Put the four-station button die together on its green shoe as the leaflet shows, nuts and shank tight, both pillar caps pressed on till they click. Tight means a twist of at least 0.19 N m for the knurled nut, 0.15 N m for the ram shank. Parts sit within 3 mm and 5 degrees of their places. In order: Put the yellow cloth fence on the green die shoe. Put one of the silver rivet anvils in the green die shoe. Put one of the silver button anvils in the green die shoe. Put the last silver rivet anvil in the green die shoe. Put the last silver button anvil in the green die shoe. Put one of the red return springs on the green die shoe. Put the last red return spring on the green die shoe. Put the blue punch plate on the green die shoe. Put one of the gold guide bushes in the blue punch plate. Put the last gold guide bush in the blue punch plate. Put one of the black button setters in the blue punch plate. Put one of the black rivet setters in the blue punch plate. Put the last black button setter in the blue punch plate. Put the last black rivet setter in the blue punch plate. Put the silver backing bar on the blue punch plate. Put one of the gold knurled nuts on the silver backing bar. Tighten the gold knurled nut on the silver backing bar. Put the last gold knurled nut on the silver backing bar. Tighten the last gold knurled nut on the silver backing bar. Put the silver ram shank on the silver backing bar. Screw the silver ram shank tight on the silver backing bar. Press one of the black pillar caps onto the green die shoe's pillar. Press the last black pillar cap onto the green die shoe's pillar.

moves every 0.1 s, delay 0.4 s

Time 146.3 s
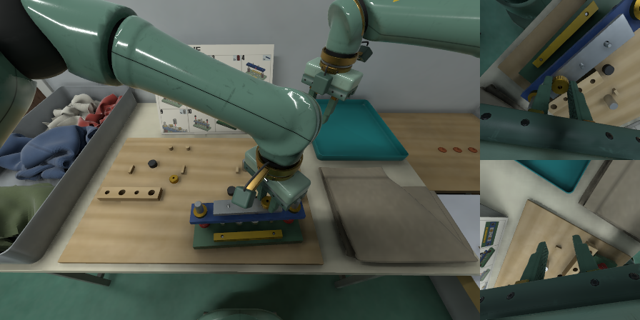C550 R550577352500600500568500426039e596517296 L515592297500600500447500585025e446514302 E500550

L500500499500556500500
L500500499500556500500
L500500499500556500500
L500500499500557500500e500526501
L500500499500557500500
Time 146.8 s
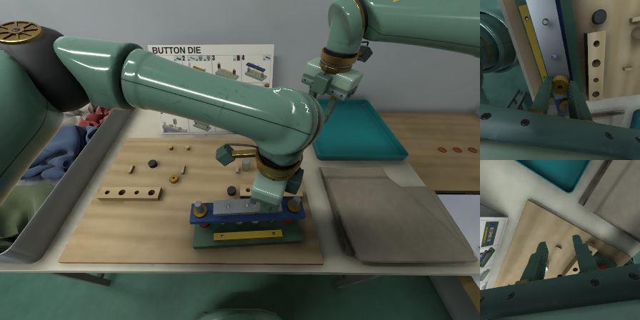C550 R550577352500600500568500426039e596517297 L515592297500600500546500589025e444526305 E500550

L500499499500556500500
L500499499500556500500
L501499499500556500500e503524498
L501499499500556500500
L500499499500556500500
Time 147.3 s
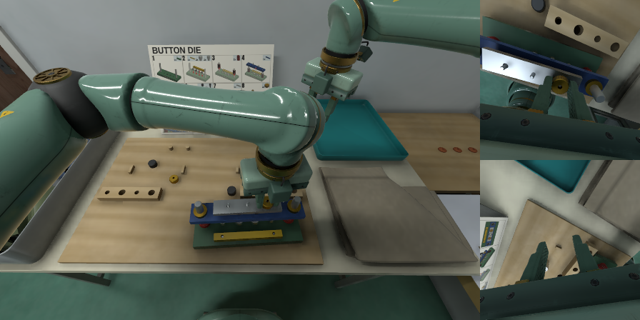C550 R550577352500600499568500426039e596517296 L515592297500600500600500506025e443538306 E500550

L500499499500557500500
L500499500500554500500e505523495
L500499500500540500500
L500499500500524500515
L500500499500511500509
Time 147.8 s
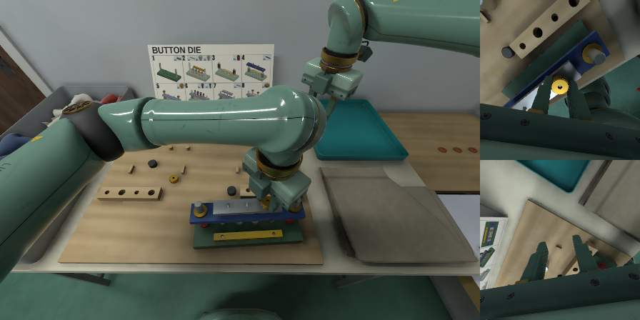C550 R550577352500600499568500426039e596517296 L515592297500600500557500418025e444550305 E500550

L500500499500504500500
hold
L500499499500496500500
L500499499500477500500
L500499499500456500500
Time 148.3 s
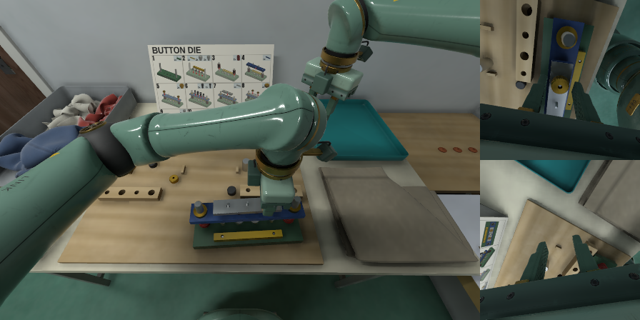C550 R550577352500600500568500426039e596517297 L515591298500600500498500400038e446557303 E500550

L500499500500445500500e496481504
L500499500500444500500
L500500499500444499500
L500500500500444500500
L500499500500444500500
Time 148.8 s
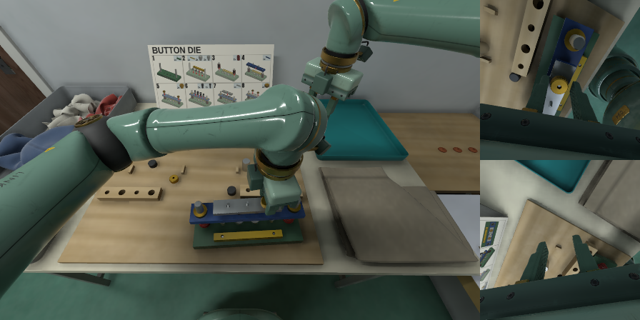C550 R550577352500600499568500426039e596517297 L515591297500600500529500404034e445553304 E500550

L500499499500443500500e498478501
L499499499500443500500
L500499499500444500500
L500500500500444500500
L500500500500444500500e501480499
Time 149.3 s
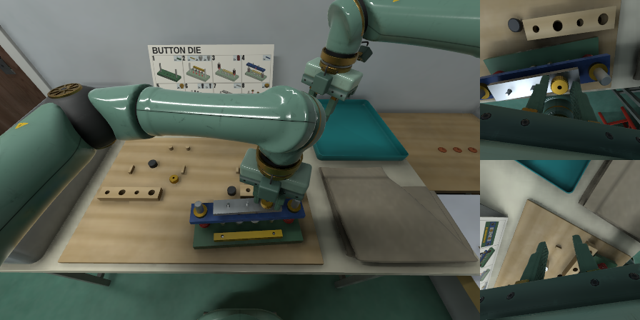C550 R550577352500600499568500426039e596517297 L515592297500600500597500476034e443541306 E500550

L500499499500444500500
L500499499500444500500
L500499499500444500500
L500499499500444500500
L500499499500444500500
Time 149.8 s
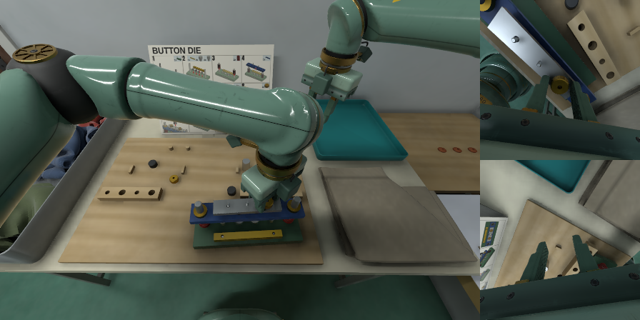C550 R550577352500600500568500426039e596517297 L515592297500600500570500571034e443529305 E500550

L500499500500444500500
L500499499500444499500
L500498499500444499500
L499498499500444500500
L499499499499444500500
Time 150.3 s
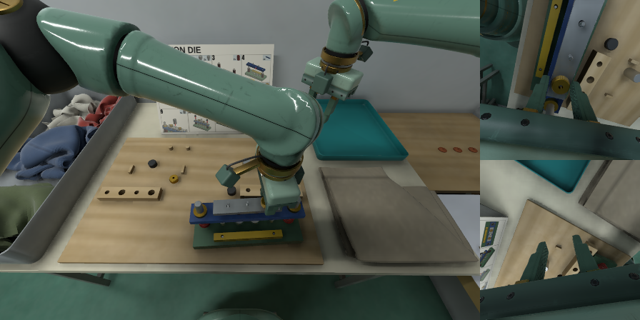C550 R550577352500600499568500426039e596517296 L515592297499600500475500597034e446516303 E500550

L500500500500444500500
L500499500500443500500
L500499500500443500500
L500499500500447500500
L500499500500460500500
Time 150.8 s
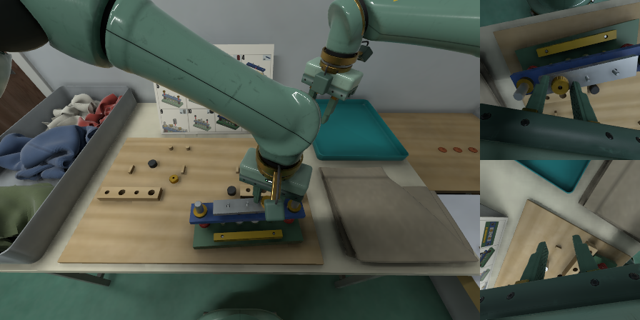C550 R550577352500600499568500426039e596517297 L515591297500600500404500529034e450504298 E500550

L500499500500476500466
L500500500500489500500
L500500499
hold
hold
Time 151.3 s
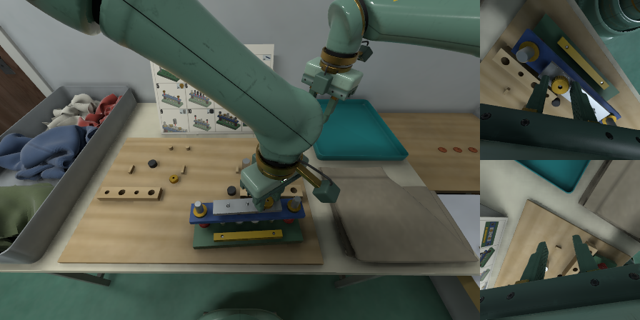C550 R550577352500600499568500426039e596517297 L515591297500600500421499439034e457493290 E500550

hold
L500500500500523500500
L500500500500546500500
L500500500500556500500
L500500499500557500500
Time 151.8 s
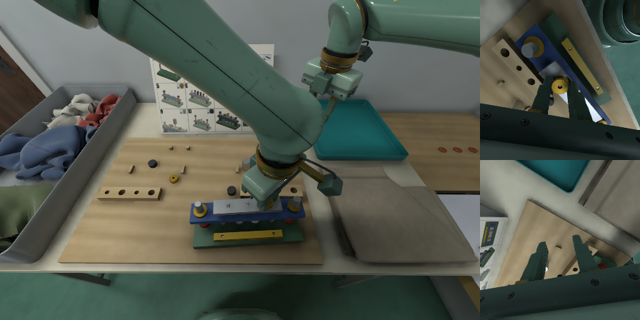C550 R550577352500600500568500426039e596517297 L515591298500600500427500431024e458492289 E500550

L500500499500557500500
L500500499499556500500
L501500499499556500500
L501501499499556500500
L501500499500557499500
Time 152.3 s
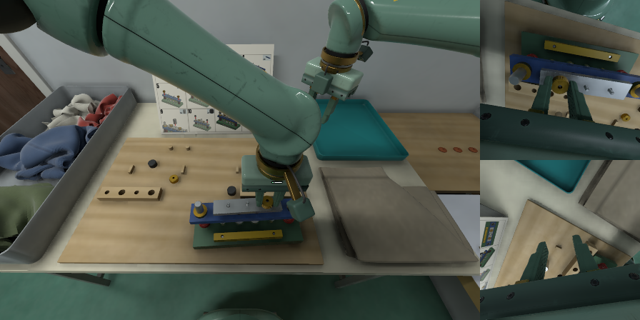C550 R550577352500600500568500426039e596517296 L515591297500600501400500508024e452500296 E500550

L501500499500557499500
L501500499500556500500
L501500499499556500500
L501500499499556500500
L501500499500556499500
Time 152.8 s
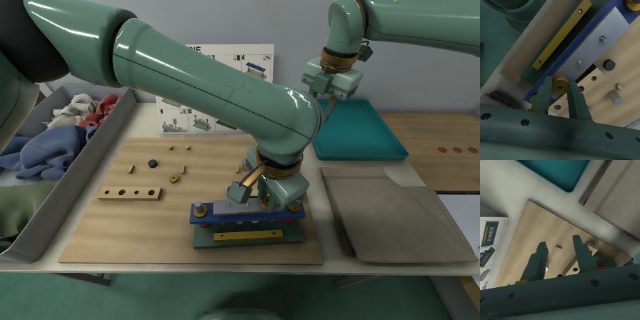C550 R550577352500600500568500426039e596517296 L515591297500600500456500590024e447514302 E500550

L501500499500557499500
L500501499500557500500
L500501499500556500500
L500501499500556500500
L501501499500556500500e501527500
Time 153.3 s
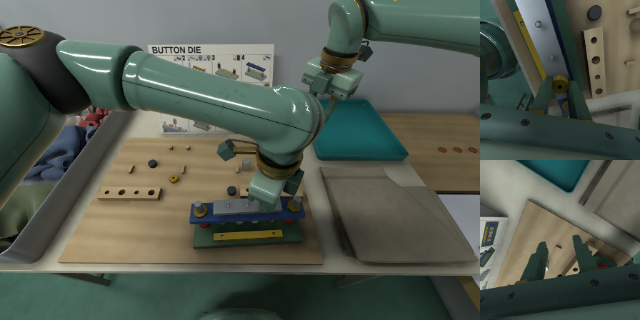C550 R550577352500600500568500426039e596517296 L515591297500600500554500584024e444526305 E500550

L501501499500557500500
L501501499500557500500
L501501499500556500500
L501501499500556500500e503525497
L501501499500557500500
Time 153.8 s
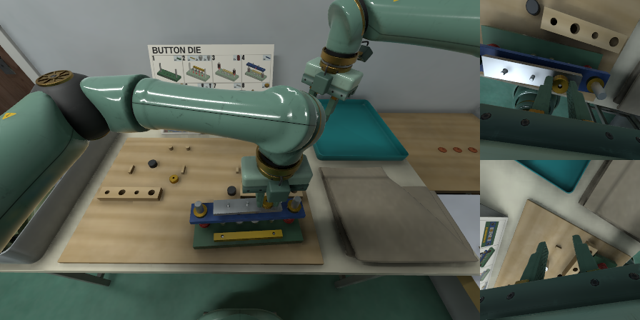C550 R550577352500600500568500426039e596517297 L515591297500600500600500496023e443538306 E500550

L501501499499557500500
L501501499499554500500e505524495
L501501498500540500500
L501501498500524499515
L501501498499511499511
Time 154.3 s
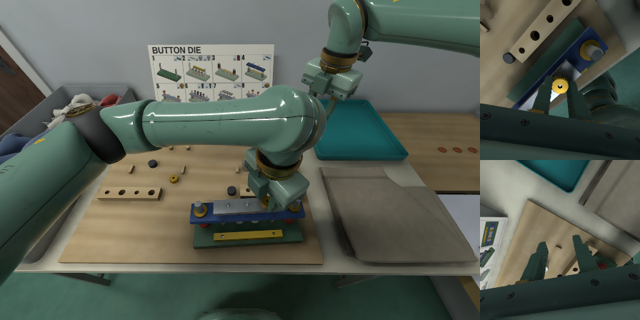C550 R550577352500600499568500426039e596517297 L515592297500600500548500412023e444550305 E500550

L501501498499504500500
hold
L500499500500496500500
L500499500501477500500
L500499499501456500500
